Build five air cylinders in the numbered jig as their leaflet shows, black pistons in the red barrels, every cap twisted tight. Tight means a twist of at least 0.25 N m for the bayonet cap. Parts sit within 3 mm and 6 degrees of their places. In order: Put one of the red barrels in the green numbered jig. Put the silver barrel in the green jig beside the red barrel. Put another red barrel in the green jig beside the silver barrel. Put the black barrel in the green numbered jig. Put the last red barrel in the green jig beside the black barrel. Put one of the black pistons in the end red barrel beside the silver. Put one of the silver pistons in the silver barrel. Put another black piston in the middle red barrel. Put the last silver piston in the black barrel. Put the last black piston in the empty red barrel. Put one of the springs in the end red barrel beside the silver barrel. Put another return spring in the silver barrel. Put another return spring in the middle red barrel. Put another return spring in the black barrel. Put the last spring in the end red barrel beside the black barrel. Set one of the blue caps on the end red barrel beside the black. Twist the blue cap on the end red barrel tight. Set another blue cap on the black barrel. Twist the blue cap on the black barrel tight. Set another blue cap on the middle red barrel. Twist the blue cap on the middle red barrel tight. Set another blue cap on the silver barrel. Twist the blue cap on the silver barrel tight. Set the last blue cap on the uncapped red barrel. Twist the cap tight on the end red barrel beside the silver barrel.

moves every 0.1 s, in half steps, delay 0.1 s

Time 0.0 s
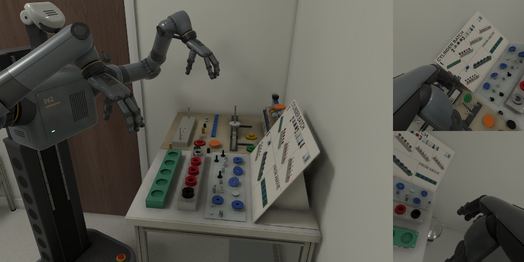C525 R447578436500600501586500450096t517487622i529606624m506607625r482607621e369562387 L505574543500600500413500550096t517513622i529394623m506393625r482393621e443584611

hold
R500496500 L500496500
R500488500e500488500 L500488500e500488500
R500476500e500476500 L500476500e500476500
R498466500e500466500 L498464500e500466500
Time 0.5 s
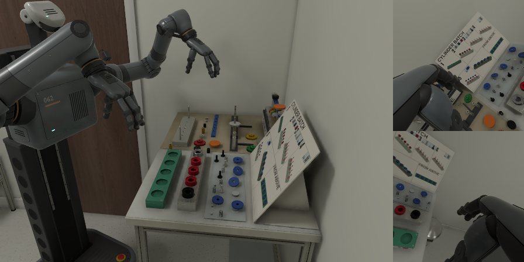C525 R447577436500600501586500450096t517487622i529606624m506607625r482607621e369561387 L505572543500600500413500550096t517513622i529394623m506393625r482393621e443583611

R498456500e500458500 L498454500e500456500
R498446500e502452502 L500446500e502448500
R500450500e500454502 L500452500e500454498
R500462500e500464500 L500464500e500464500
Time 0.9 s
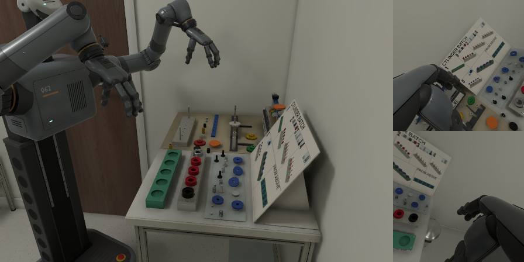C525 R447566436500600501586500450096t517487622i529606624m506607625r482607621e369552387 L505561543500600500413500550096t517513622i529394623m506393625r482393621e443573611

R500468500e500466500 L500466500e500466500
R500464500e500462500 L500462500e500462500
R500462500e500462500 L500462500e500464500
R500462500e500464500 L500464500e500464500
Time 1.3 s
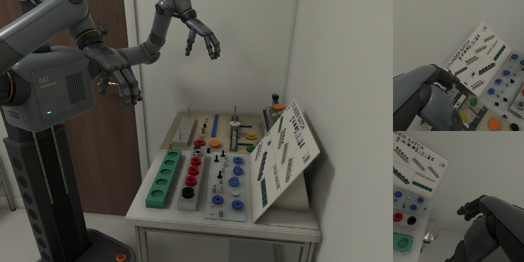C525 R447558436500600501586500450096t517487622i529606624m506607625r482607621e369544387 L505553543500600500413500550096t517513622i529394623m506393625r482393621e443565611

R500466500e500466500 L500466500e500466500
R500466500e500466500 L500466500e500466500
R500466500e500466500 L500466500e500468500
R500466500e500466500 L498466500e500468500
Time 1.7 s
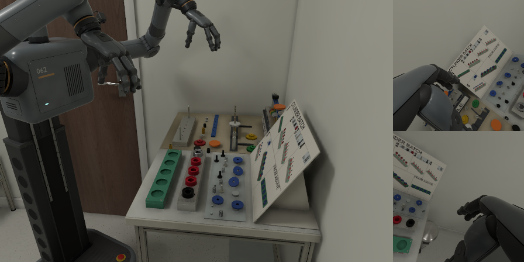C525 R447550436500600501586500450096t517487622i529606624m506607625r482607621e369536387 L505545543500600500413500550096t517513622i529394623m506393625r482393621e443557611

R498466500e500466500 L498466500e500466500
R498464500e500466500 L500464500e500464500
R500466500e500466500 L500466500e500466500
R500468500e500466500 L500468500e500468500
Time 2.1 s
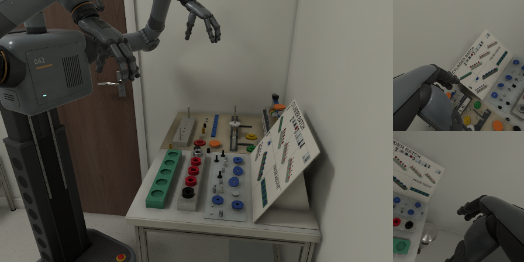C525 R447542437500600501586500450096t517487622i529606624m506607625r482607621e369528387 L505538543500600500413500550096t517513622i529394623m506393625r482393621e443549610

R500466500e500464498 L500466500e500466500
R500468500e498464498 L500468500e498466500
R500476500e498468498 L500476500e498472500
R498488500 L498486500
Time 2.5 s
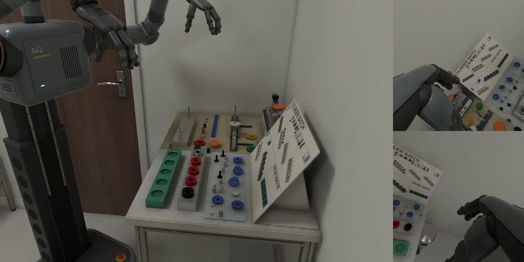C525 R447536436500600501586500450096t517487622i529606624m506607625r482607621e369521387 L505531543500600500413500550096t517513622i529394623m506393625r482393621e443542611

R500496500
L500500498
hold
hold
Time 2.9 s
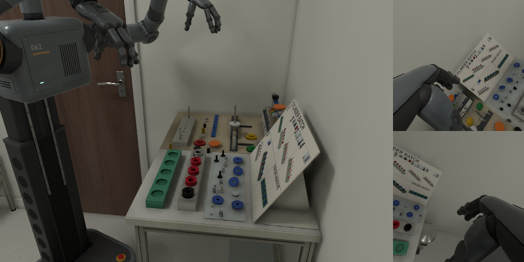C525 R447535436500600501586500450096t517487622i529606623m506607625r482607621e369519387 L505530543500600500413500550096t517513622i529394623m506393625r482393621e443540611

hold
B505500501
B518500504
B533500508
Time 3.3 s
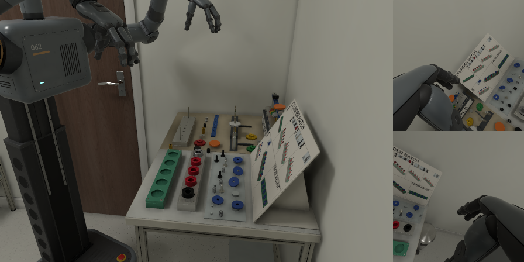C525 R447534436500600500586500450096t517487622i529606624m506607625r482607621e370519387 L505529543500600500413500550096t517513622i529394623m506393625r482393621e443540610

B542500510
B544500510
R509504494 B536500509
B523500506
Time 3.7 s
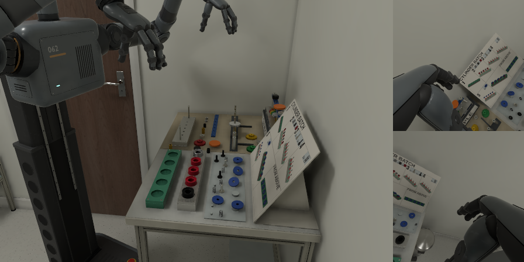C525 R467535429499600501588501452096t517487622i529606623m506607625r482607621e387519379 L522531537499600500412499548096t517513622i529394623m506393625r482393621e455540604

hold
hold
hold
hold
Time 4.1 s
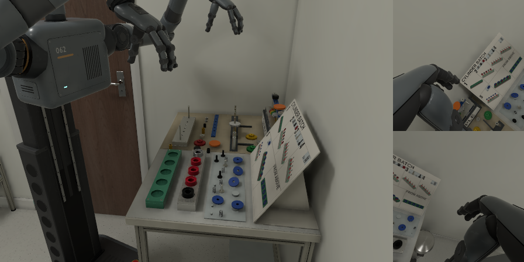C525 R470534429500600501588501453096t517487622i529606623m506607625r482607621e394518376 L524530538500600500412500547096t517513622i529394623m506393625r482393621e459541603

hold
hold
hold
hold
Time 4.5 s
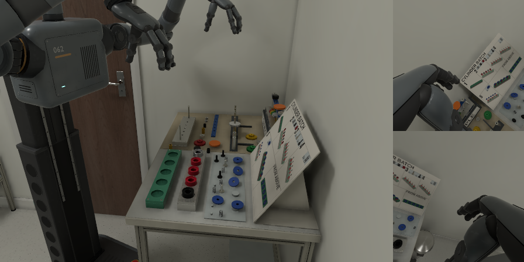C525 R470535428499600501588501453096t517487622i529606623m506607625r482607621e393519377 L525530537500600500412500547096t517513622i529394623m506393625r482393621e459540603

hold
hold
hold
Lr501507501
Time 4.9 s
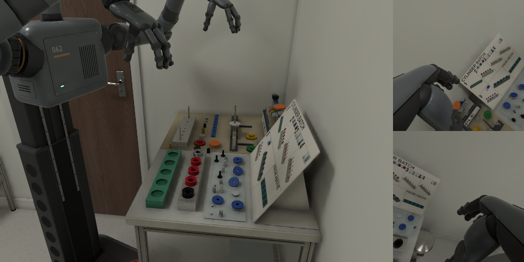C525 R468534429500600500588500453096t517487622i529606623m506607625r482607621e393519377 L523529538500600500412500547096t517513622i529394623m506393625r482393621e459540602

Lr503532498
Lr505561475
Lr504556450
Lr502530454
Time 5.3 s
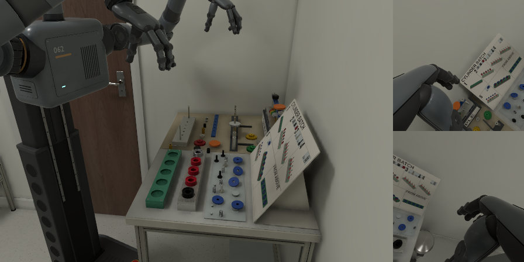C525 R470535428500600501588501453096t517487622i529606623m506607625r482607621e393519377 L524530537500600500412500547096t517513622i529394623m506393625r485430617e459540602

hold
Lr500501493
Lr500500495
L499508494t500495501i500504501m500505500
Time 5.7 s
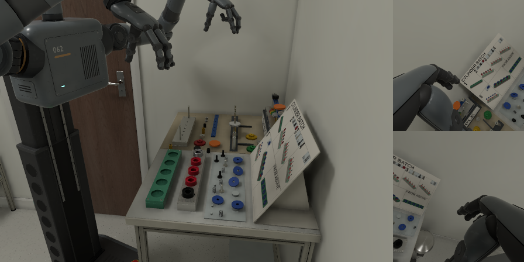C525 R469534429500600501588500453096t517487622i529606623m506607625r482607621e393519377 L524530537500600500412500547096t517513622i529394623m506393625r487461571e459540603

L493524483t500490502i499510501m500511500r500499497
R498500500 L487540472t500486502i499511501m500512500
L485556460t500488501i499512500m500512500
L483570450500502500500t500493500i499511500m500512500
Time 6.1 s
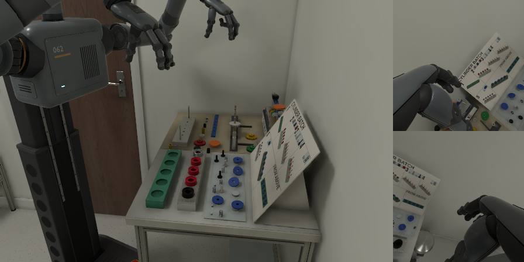C525 R469534429500600501588500453096t517487622i529606623m506607625r482607621e393519377 L522536533500600500412500547081t517502624i528405625m506405625r487460567e459542603

L480580443500506500500i499510500m500511500
L477584439500508500500t500497498i500504500m500505500
L475586438500506500500t500499500m500501500
L475588438498506500500t500493501i500505500m500505500r500500499
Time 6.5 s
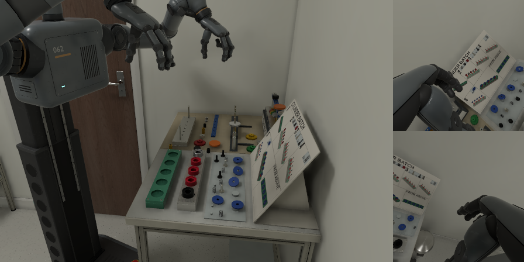C525 R469535429500600501588500453096t517487622i529606623m506607625r482607621e393519377 L518552522500600501413500550064t517496624i527416625m506416625r487460567e458547603

L477586437498506500500t500499500i500501500m500501500r500501500
L479586437498506500500t500497500i500501500r500500501
L479586439498506500500t500499499m500499500r500500501
L479586439498506500500t500500499
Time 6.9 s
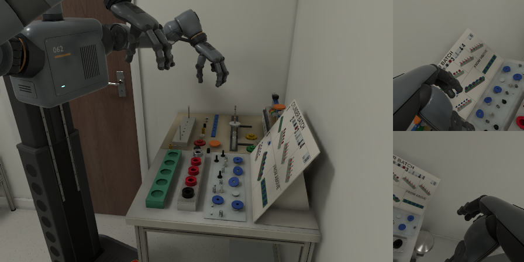C525 R469534429500600500588500453096t517487622i529606623m506607625r482607621e393519377 L512573506499600500416499554059t517492624i527417625m506417625r487460567e459547602

L479586437500508498500t500490499i500506499m500506499r500500498
L479586437500508498500t500498500i500499500m500499500r500500499
L479586437498506500500i500498500m500499500
L479586437498506500500r500500501
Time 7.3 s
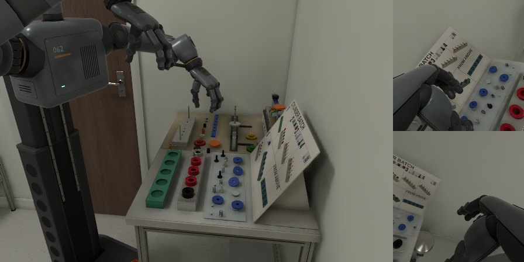C525 R469535429500600500588500453096t517487622i529606623m506607625r482607621e393519377 L507593492499600501419499559052t517487623i527419625m506419624r487460566e465554596

L479586437498506498500m500499500
L479586437500506498500
L479588437500506500500
L479588437498506500500
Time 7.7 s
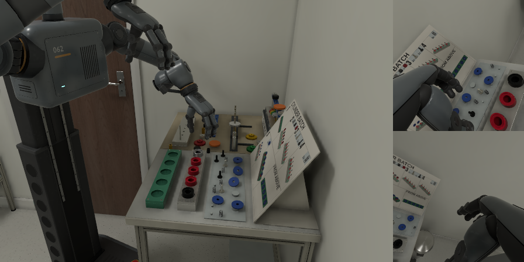C525 R469534429500600500588500453096t517487622i529606623m506607625r482607621e393519377 L502612478500600501422499563056t517489624i527417625m506417624r487460567e468569585

L479586437498506498500
L479584441500506498500
L483574448500506500500
L486562458
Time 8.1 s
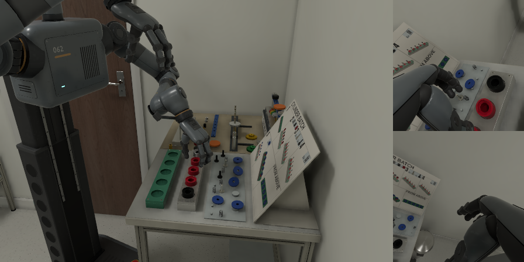C525 R469535428500600500588500453096t517487622i529606623m506607625r482607621e393519377 L496630465500600500425499567056t517489624i527417625m506417624r487460567e467582573

L490548467500502500500
L492532479
L496514491498502498500
hold
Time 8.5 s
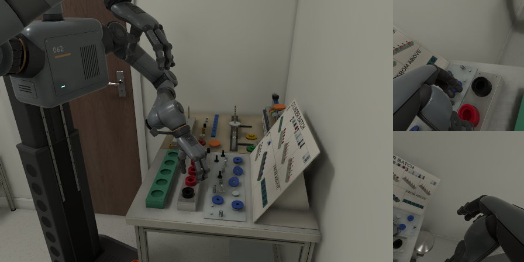C525 R469535428500600501588500453096t517487622i529606623m506607625r482607621e393519377 L494639458499600501427499568056t517489624i527417625m506417624r487460567e465588565

L500498502500500500500
hold
hold
hold
L499510508
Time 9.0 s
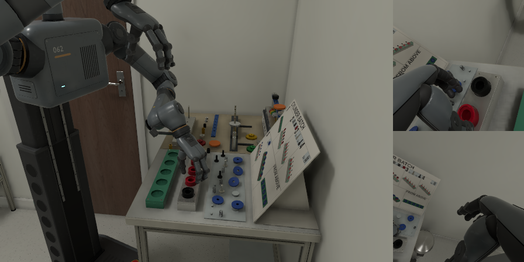C525 R469535429500600501588500453096t517487622i529606623m506607625r482607621e393519377 L494639458500600500427500568056t517489624i527417625m506417624r487460567e465588565

L501518516500500498500
L501522514
L499522506e498500502
L498520500
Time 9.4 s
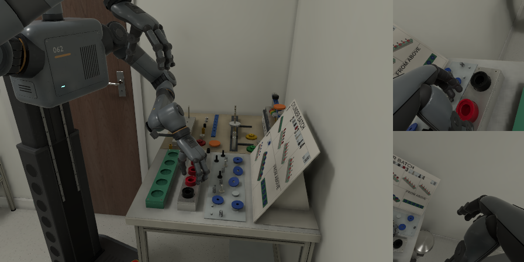C525 R469535429500600501588500453096t517487622i529606623m506607625r482607621e393519377 L494642461500600500427500568056t517489624i527417625m506417624r487460567e464588567

L502514500
L500508500
hold
hold
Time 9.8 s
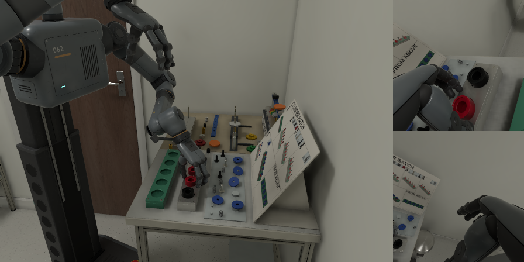C525 R469535428500600501588500453096t517487622i529606623m506607625r482607621e393519377 L494646461500600500427500568056t517489624i527417625m506417624r487460567e464588567

hold
Lt500497500i500503500m500503500
Lt500495500i500505500m500505500
Lt500495500m500505500
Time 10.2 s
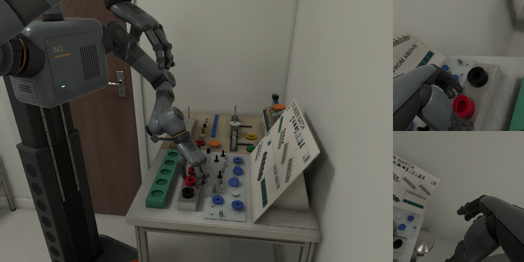C525 R469535429500600501588500453096t517487622i529606623m506607625r482607621e393519377 L494646461500600500427500568053t517488624i527418625m506418624r487460567e464588567

Lt500495500i500505500m500505500
L500500500i500505500m500505500
Lt500496500i500505500m500505500
Lt500496500i500505500m500505500
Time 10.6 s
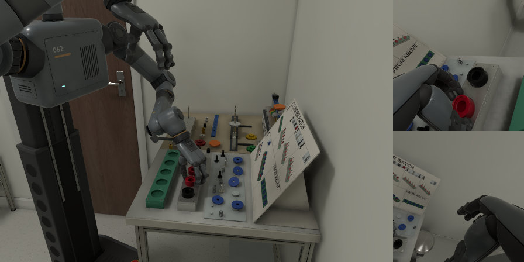C525 R469534429500600501588500453096t517487622i529606623m506607625r482607621e393519377 L494646461500600500427500568043t517484624i526424625m506424624r487460567e464588567

Lt500496500i500505500m500505500
Lt500496500i500505500m500505500
Lt499500500i500501500m500505500
Li500499500m500505500
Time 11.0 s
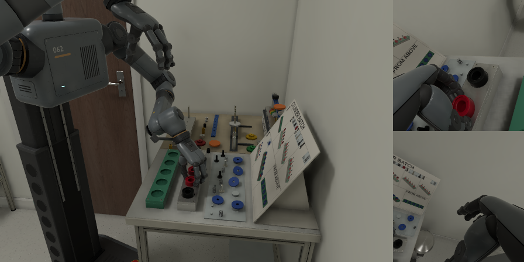C525 R469535429500600501588500453096t517487622i529606623m506607625r482607621e393519377 L494646461500600500427500568035t517481624i526429625m506431625r487460567e464588567

Lt500495499i500503499m500501499
Lt501488498i500506499m500503498r500500497
Lt501484497i499508499m500504498
L500498500r500500497
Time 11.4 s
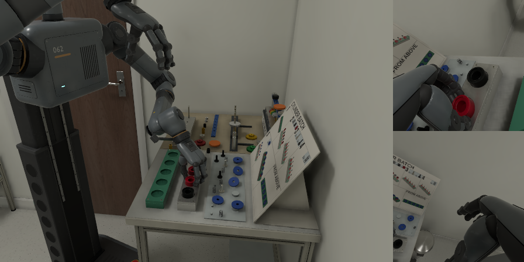C525 R469535429500600501588500453096t517487622i529606623m506607625r482607621e393519377 L494646461500600500427500568033t517480623i526430625m506432624r487460565e464588567

L500488500t502485497m500506498r500500497
L500476500i499508498r500500497
L495464497r500500497
L487460494i499509498m500507498r500500497
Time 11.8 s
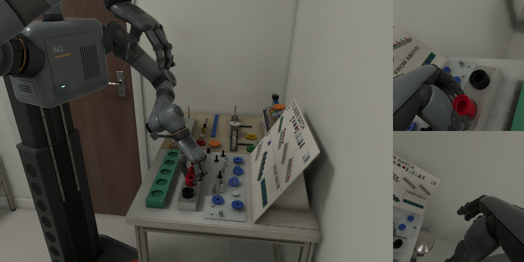C525 R469535428500600501588500453096t517487622i529606623m506607625r482607621e393519377 L494642461500600500427500568032t517479623i526430625m506432624r487460562e464588568

L465468484t502485497
L442480474r500499497
L429490466502500500500t501484497
L427498464e489524461
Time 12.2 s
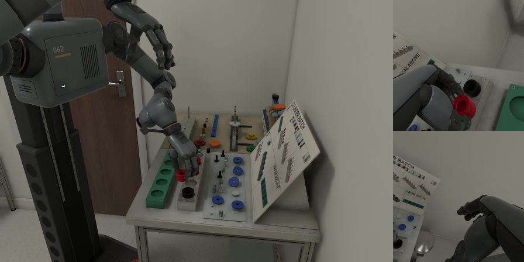C525 R469535429500600501588500453096t517487622i529606623m506607625r482607621e393519377 L485636457500600500427500568032t517479623i526430625m506432624r487459558e464589565

L431504468r500499499e487522464
L442506472e486520470
L458512481
L474518488
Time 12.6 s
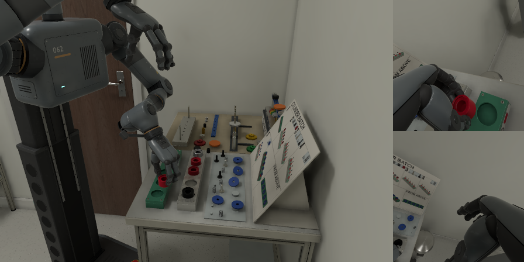C525 R469535428500600501588500453096t517487622i529606623m506607625r482607621e393519377 L471637450501600501427500568032t517479623i526430625m506432624r487458557e461594558

L489514496
L496504499
hold
L500500500
L498502500
L489512498
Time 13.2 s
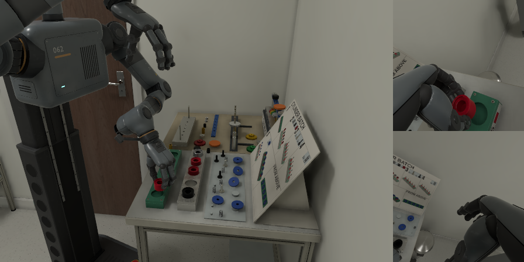C525 R469535429500600501588500453096t517487622i529606623m506607625r482607621e393519377 L469639449501600501427500568032t517479623i526430625m506432624r487458557e459596556

L481520495
L487520496
L496518499
L500516500
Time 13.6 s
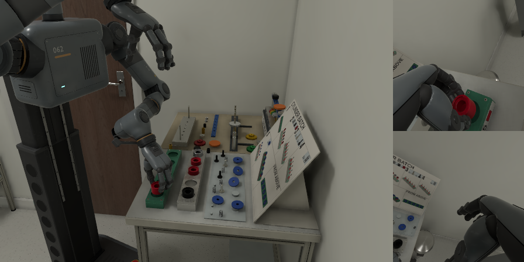C525 R469535429500600501588500453096t517487622i529606623m506607625r482607621e393519377 L466642448501600501427500568032t517479623i526430625m506432624r487458557e458597555

L500514500
L500514500
L500516500
L500512500t503484497i499509498r500499500
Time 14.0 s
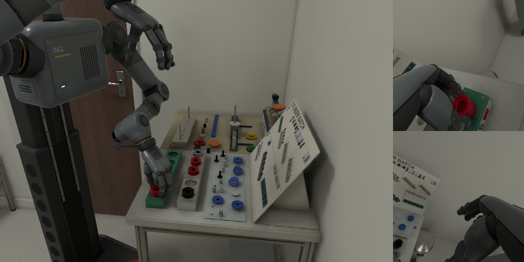C525 R469534429500600501588500453096t517487622i529606623m506607625r482607621e393519377 L466646448501600501427500568032t517479623i526430625m506433624r487458557e457598555

hold
hold
L500504500t501492499i500504499m500503499
L500502500t499500500i500501500m500501500r500501500
Lt500501500i500499500m500499500
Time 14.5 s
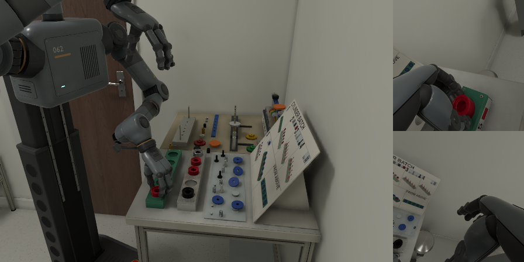C525 R469534429500600501588500453096t517487622i529606623m506607625r482607621e393519377 L466647448501600500427500568032t517480623i526430625m506433624r486457557e456598555

L500498500t500501500i500498500m500498500
L500490500t500501500i500497500m500497500
L500478502t500502500i500497500m500497500
L501466504t500507500i501491500m500490500r500501504e513492502
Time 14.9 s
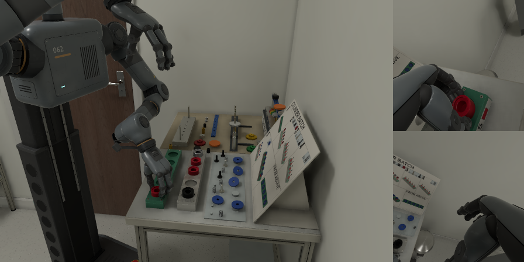C525 R469535428500600501588500453096t517487622i529606623m506607625r482607621e393519377 L466646448501600501427500568036t516482624i526428625m506430624r487458557e457598555

L506460511t500509500i501490500m500488500r500501505e514488508
L520466533t500505500r500501505e512482532
L533478559r500501506e509476559
L545488579e506466580
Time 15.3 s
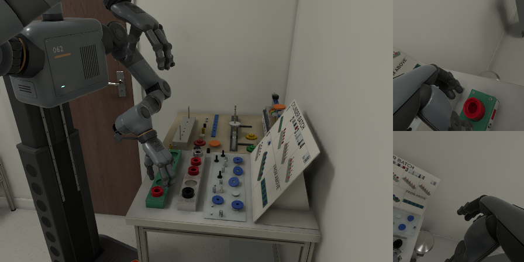C525 R469534428500600501588500453096t517487622i529606623m506607625r482607621e393519377 L468638451501600501427500568055t516490624i527418625m506419625r487459561e459595559

L551496590e502454591
L553498594e499446594
L551500594r500500501e494438591
L551500592e491432585
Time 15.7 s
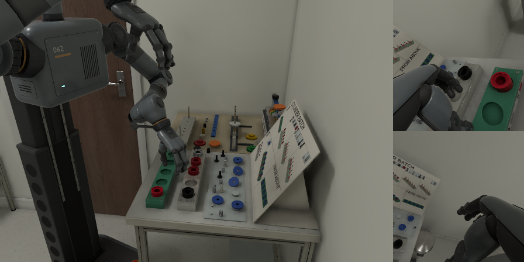C525 R469534429500600501588500453096t517487622i529606623m506607625r482607621e393519377 L477637468500600501427500568056t516489624i527417625m506417625r487460566e459586578

L553498592e489426577
L553498592e490418569
L553500592
L547500583
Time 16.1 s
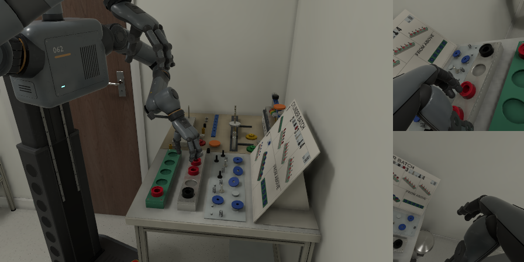C525 R469535428500600501588500453096t517487622i529606623m506607625r482607621e393519377 L489637488500600501427500568056t516489624i527417625m506417625r487460567e457569595

L539500570
L532498553
L524500540
L512500522
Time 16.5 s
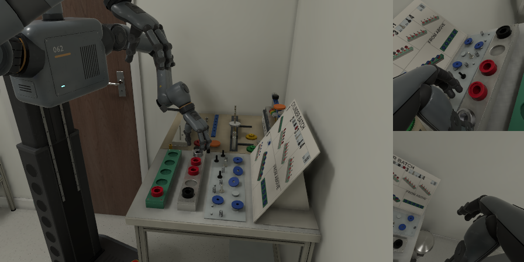C525 R469535429500600501588500453096t517487622i529606623m506607625r482607621e393518377 L499636507500600501427500568056t516489624i527417625m506417625r487460567e455555603

hold
hold
hold
hold
L502520502498500500500
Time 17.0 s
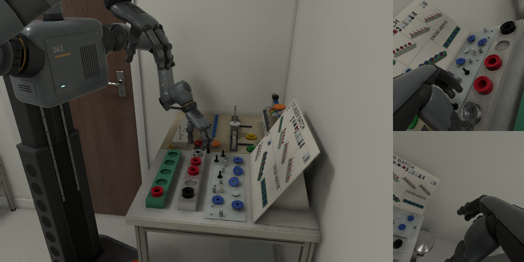C525 R469535429500600501588500453096t517487622i529606623m506607625r482607621e393518377 L501636510500600501427500568056t516489624i527417625m506417625r487460567e455552604

L505538505
L503538504
L500528502
L500520500
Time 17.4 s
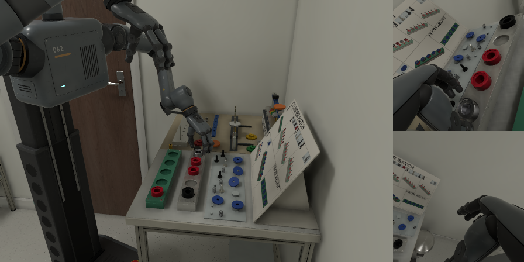C525 R469535429500600501588500453096t517487622i529606623m506607625r482607621e393518377 L502642510500600500427500568056t516489624i527417625m506417625r487460567e453557603

L500514500
hold
hold
L500500500
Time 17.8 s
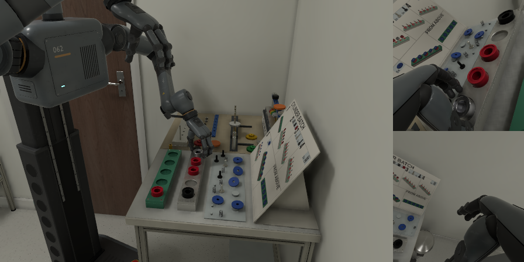C525 R469535429500600501588500453096t517487622i529606623m506607625r482607621e393518377 L501646510500600500427500568056t516489624i527417625m506417625r487460567e453559603

hold
Lt500497500i500503500m500503500
Lt500495500i500505500m500505500
Lm500505500
Lt500496500i500505500m500505500
Lt500496500i500505500m500505500
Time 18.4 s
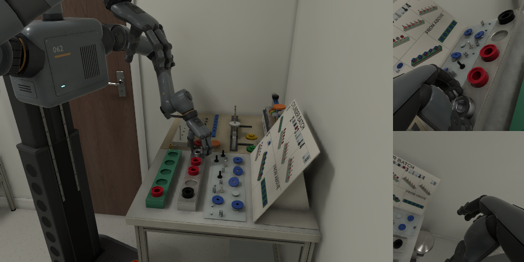C525 R469535429500600501588500453096t517487622i529606623m506607625r482607621e393518377 L501646510500600500427500568047t516485624i526422625m506422625r487460567e453560603

Lt500496500i500505500m500505500
Lt500496500i500505500m500505500
Lt500496500i500505500m500505500
Lt500495500i499505500m500505500
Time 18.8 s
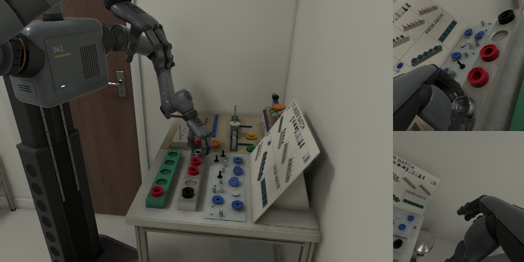C525 R469535429500600501588500453096t517487622i529606623m506607625r482607621e393518377 L501646510500600500427500568038t516482624i526427625m506428625r487460567e453559603

Lt501500500i500501500m500505500
Lm500505500
Lt501494499i500504499m500501499
Lt500487498i499507499m500502499r500500498
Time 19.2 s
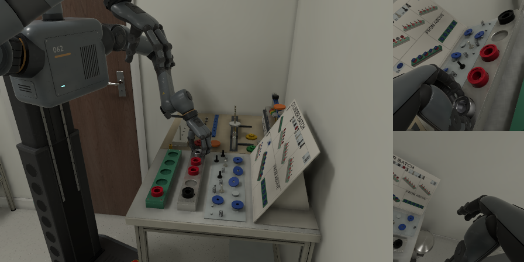C525 R469535429500600501588500453096t517487622i529606623m506607625r482607621e393518377 L502646510500600500427500568035t517482624i526430625m506433625r487460567e453559603

Lt500483497i499508499m500504498r500500497
L500498500m500505498
L500490500t502484497i499509498m500507498r500500497
L498476500r500500497
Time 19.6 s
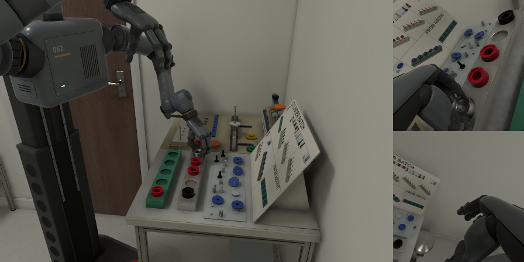C525 R469535429500600501588500453096t517487622i529606623m506607625r482607621e393518377 L501645510500600500427500568032t516479624i526430625m506432624r487460564e453559603

L495462495r500500497
L489456484t502484497r500500497e513472502
L475466462t502483497r500500497e515500491
L458482438i499510497
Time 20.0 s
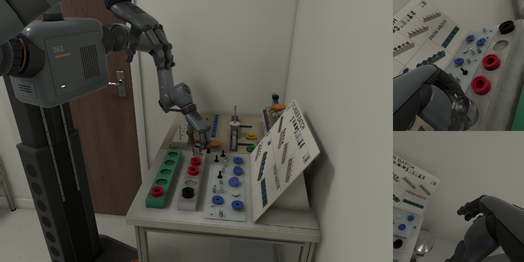C525 R469535429500600501588500453096t517487622i529606623m506607625r482607621e393519377 L500637508500600500427500568031t516480624i526431625m506433625r487460560e454555603

L450492426r500499498
L447496420
L447498418
L445500418r500499499
